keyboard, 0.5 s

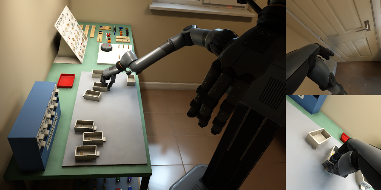R -129 774 1072, -10 99 -1, -99 -10 -9, 0, tips 16 37 124, 24 54 126, 6 54 126, -13 40 67. L 160 232 303, 0 100 0, 75 0 66, 96, tips 17 13 122, 29 -106 123, 6 -107 125, -18 -107 121. Camera 812, 6 61 79, 99 -11 0

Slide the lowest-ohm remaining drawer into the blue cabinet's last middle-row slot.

R> a17 r65 s47 q1 j1 thumb 5 30 -19 index -2 -17 -10 middle 0 -14 -11 ring 0 0 -6
